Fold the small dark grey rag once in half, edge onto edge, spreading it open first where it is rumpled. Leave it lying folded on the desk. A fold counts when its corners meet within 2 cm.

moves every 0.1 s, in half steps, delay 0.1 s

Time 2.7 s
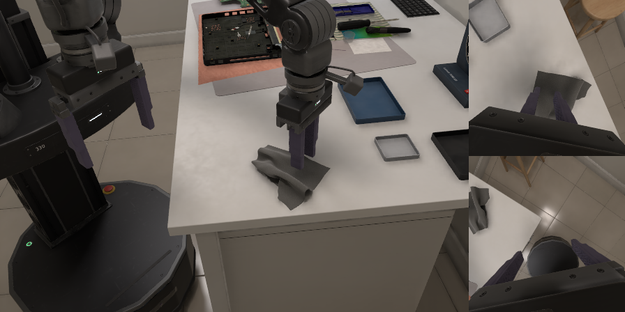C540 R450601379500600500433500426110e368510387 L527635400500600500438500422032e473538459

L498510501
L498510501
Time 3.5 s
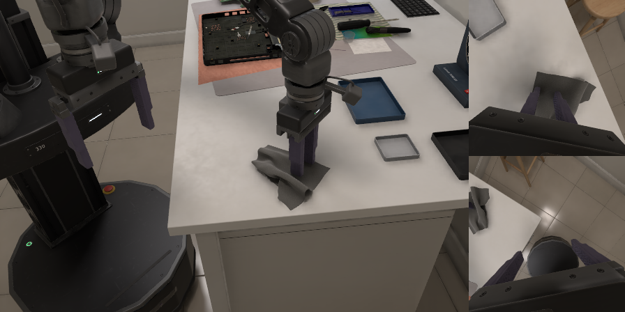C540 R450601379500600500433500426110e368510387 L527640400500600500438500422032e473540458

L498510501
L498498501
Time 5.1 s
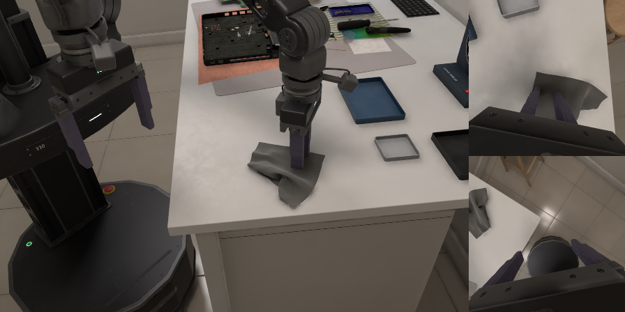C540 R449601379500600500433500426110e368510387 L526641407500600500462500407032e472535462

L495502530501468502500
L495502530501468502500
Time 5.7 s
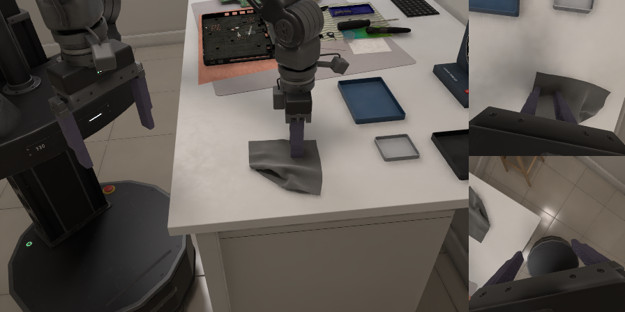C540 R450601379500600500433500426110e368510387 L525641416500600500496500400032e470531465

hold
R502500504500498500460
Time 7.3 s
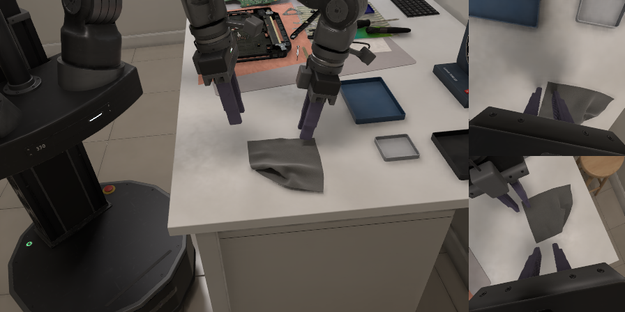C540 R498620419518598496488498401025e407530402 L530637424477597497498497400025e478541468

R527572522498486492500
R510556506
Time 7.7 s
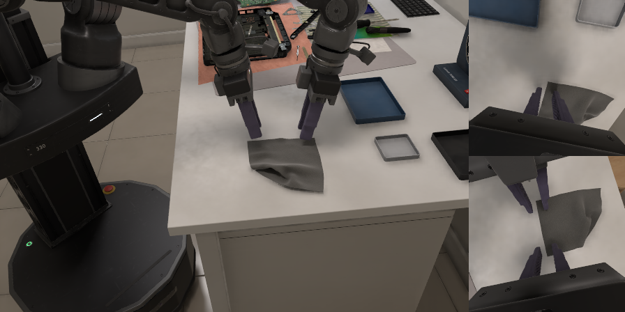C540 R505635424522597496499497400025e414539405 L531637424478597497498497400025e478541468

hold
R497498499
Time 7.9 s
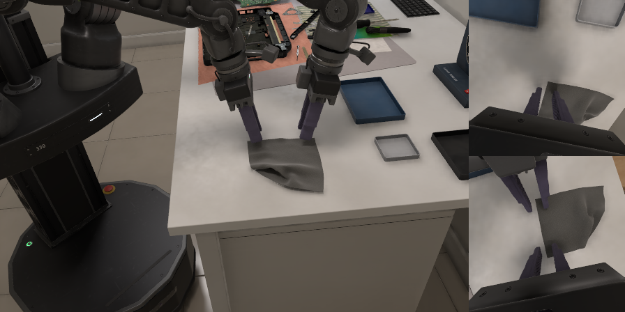C540 R505636424522597497498497400025e414539405 L530637424478597497498497400025e478541468

hold
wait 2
R496496500
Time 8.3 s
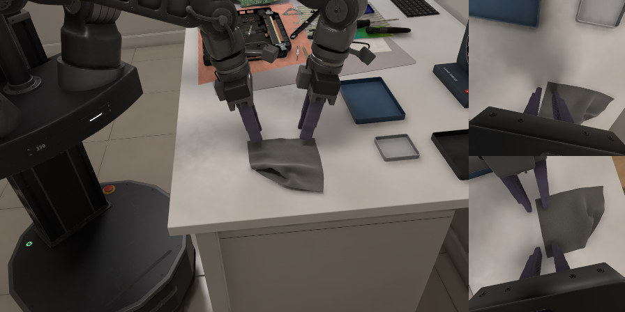C540 R505636424523597497498497400025e414539405 L531637424478597497499497400025e478541468

hold
R497498499
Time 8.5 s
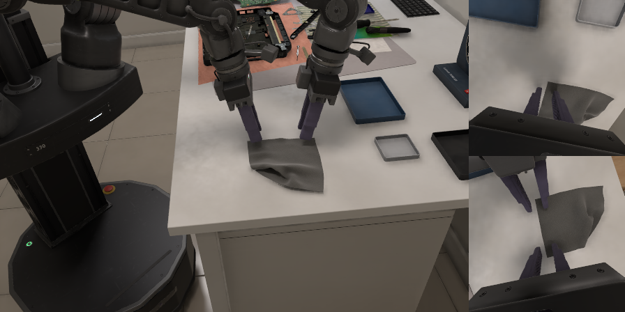C540 R505636424523597497498497400025e414539405 L531637424478597497498497400025e478541468

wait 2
R497500499 L497500499
R497504499 L497504499
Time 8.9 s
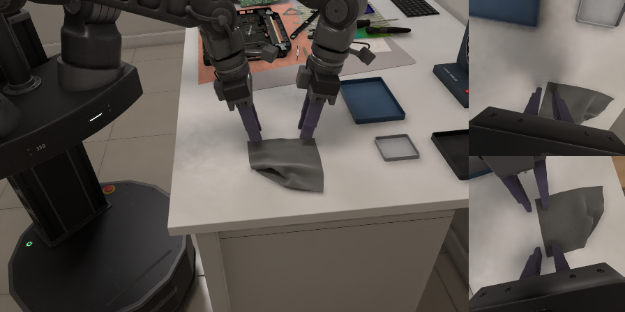C540 R505636424523597497498497400025e414539405 L530637424478597497498497400025e478541468

R497510499 L497508499500502500500
R497510499500502500500 L497510499
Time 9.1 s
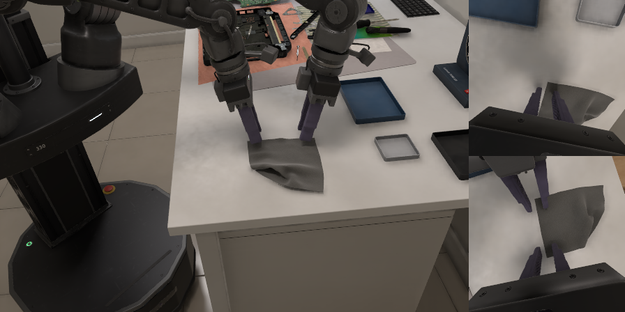C540 R505637424523597497498497400025e414539405 L530638424477597497498497400025e478541468

R498510501 L498510501
R498508501 L498508501
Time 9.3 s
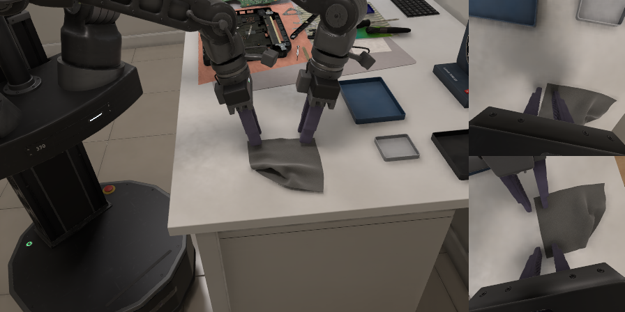C540 R505639424522597496498497400025e414540405 L530639424477597498498497400025e479542468

R497510499 L498508501
R497510499 L497510499
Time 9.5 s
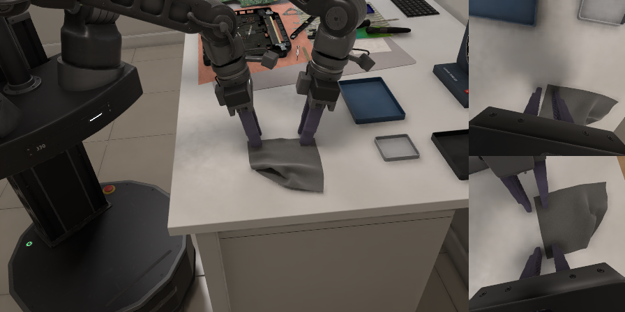C540 R505640424522597496498497400025e415540405 L530640424477597498498497400025e479542468

R497496499 L497498499
hold
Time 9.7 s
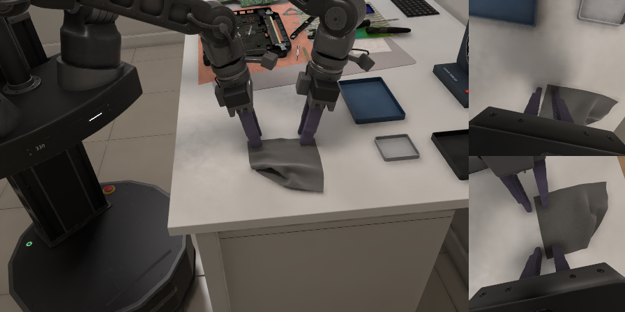C540 R505640424523597496498497400025e415541405 L530640424478597497498497400025e479542468

hold
hold
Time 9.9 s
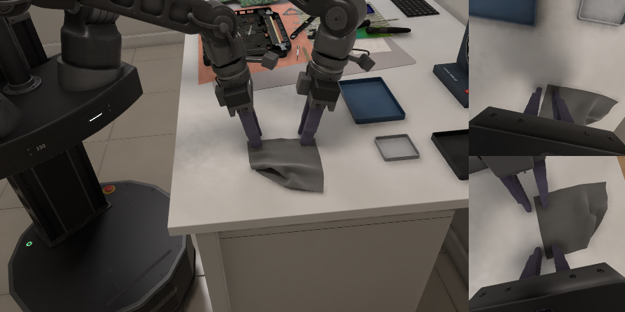C540 R505640424522597496498497400025e415541405 L530640424477597498498497400025e479542468

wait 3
R497500499 L497500499
R499504498500500500495 L496502497500500500494
R498506496
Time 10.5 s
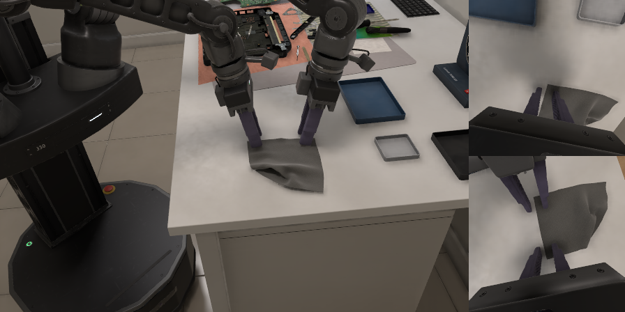C540 R505640424522597496498497400025e415541405 L530640424477597498498497400025e479542468

R498506496500500500489 L496504497500500500489
R497506495 L497504495
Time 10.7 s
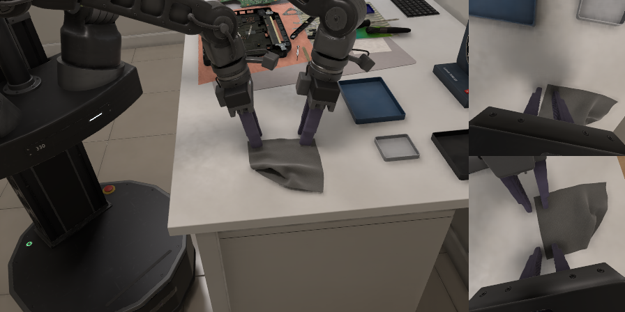C540 R505640424522597496498497400025e415541405 L530640423477597497498497400025e479542467

R497506495500500500491 L497504495500500500485
R497506495 L496504496
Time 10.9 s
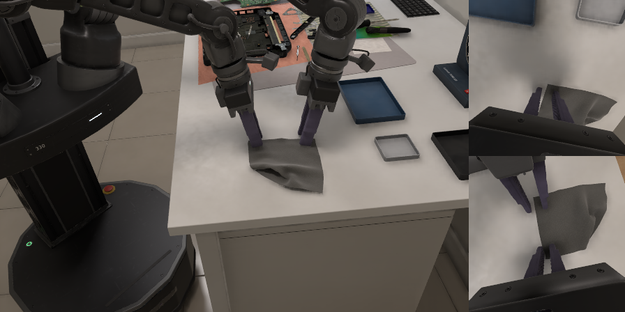C540 R506640423523597496498497400014e415541405 L530640423478597497498497400025e479543467

R496504496501500502495 L495504494500500500475
R496504491501500502495 L496504493
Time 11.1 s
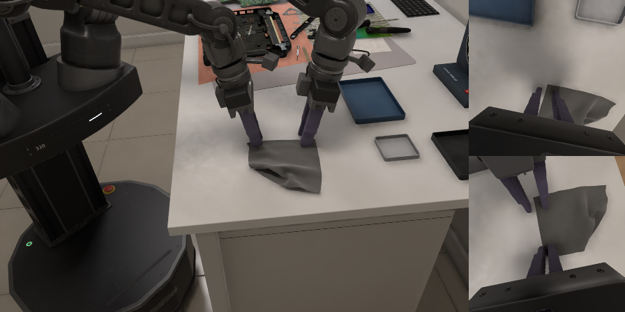C540 R506640423523597496498497400009e415541405 L530640423478597497498497400025e479543467

R496506493 L497504495
hold
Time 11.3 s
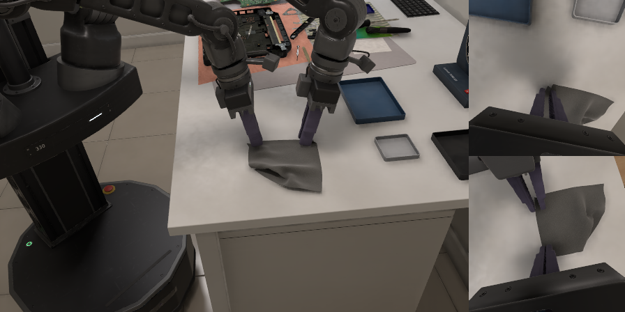C540 R506640422522597496498497400001e415541404 L530640421478597497498496400006e479543467

R496506496 L496504497
hold
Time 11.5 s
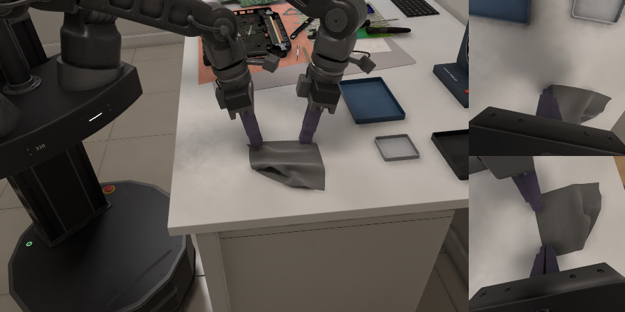C540 R506640422522597497498497400001e415541404 L530640421478597497498496400000e479543466

hold
R496502497500500496500 L496500502500500500514
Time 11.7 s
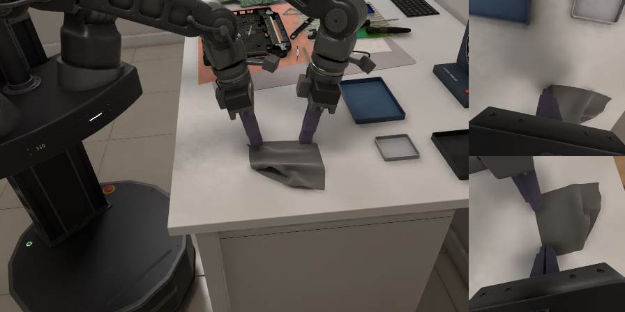C540 R506640422522597497498497400001e415541404 L530640421478597497498497400000e479543466

R496500497498500492500 L497494504500500500524
R496498497498500492500 L497490508500500496500
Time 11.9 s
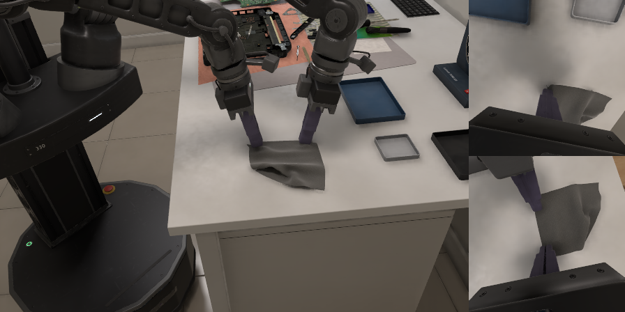C540 R506640422524597497497497400001e414540404 L530640421478597497498497400000e479543466

R496498500500500491500 L499486512500500491500
R496498502499500489500 L500486509500500487500
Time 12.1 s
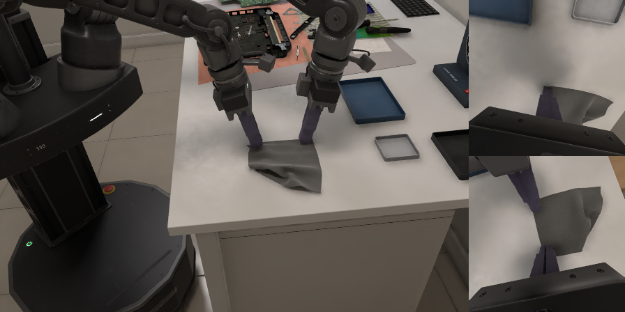C540 R506640421526596496497497400001e413538404 L530639422479598497498497400000e478542467

R498500501500500491500 L503490505501498484500
L502496504500498487500
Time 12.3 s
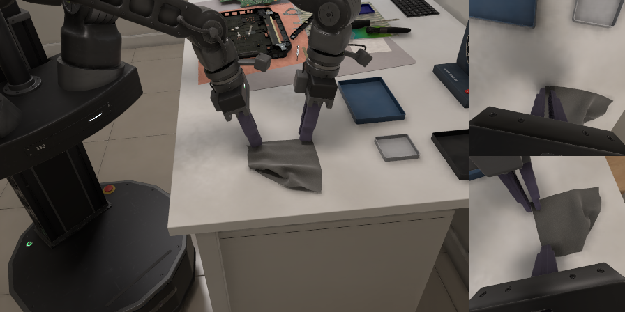C540 R505639421530595496497497400000e412536404 L531638423484599497497497400014e477538468

R497500499 L503498501499500489500
hold
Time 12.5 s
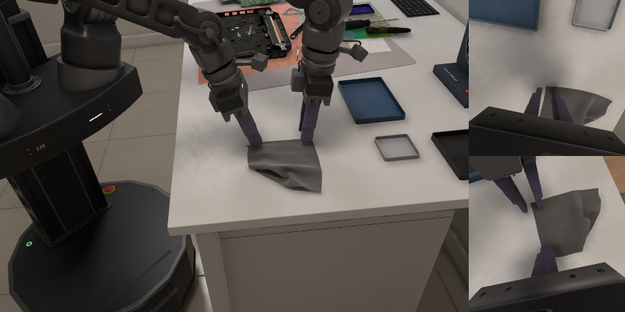C540 R505639421532595496497497400000e411536404 L531638423489599497498497400024e475535469

hold
hold
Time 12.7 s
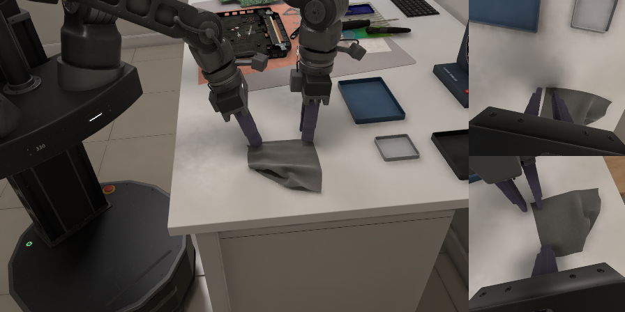C540 R505639421532595496497497400000e411536404 L532638423491600497498497400024e474534470

hold
hold
L497500499
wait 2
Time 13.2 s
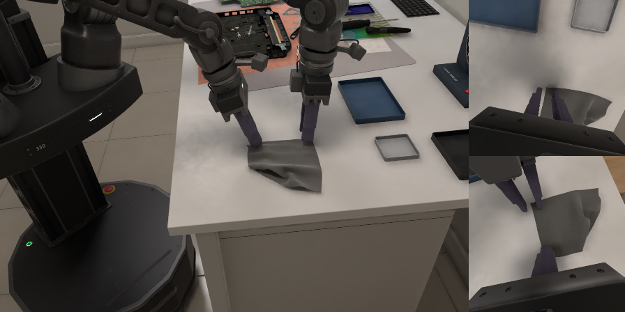C540 R505639421532595496497497400000e411536403 L532638423491600497498497400024e474534469

hold
R496500502499500498514
R497498504500500500525
